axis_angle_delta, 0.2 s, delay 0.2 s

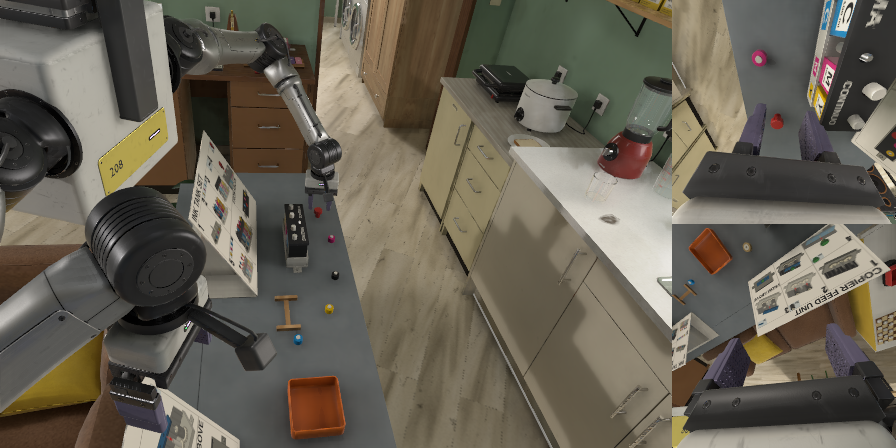R 345 -386 1361, 0 0 -100, 0 -100 0, 94. L 338 480 970, 0 0 -100, -98 -20 0, 43. Base. Camera 522 -633 1791, -9 78 -62, 98 19 10

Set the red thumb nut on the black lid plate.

right position: 0.0 0.0 0.0
left position: -1.7 6.9 -4.6; rotation: 0.06 0.02 -1.00 6.3
base: 0.0 0.0 0.0
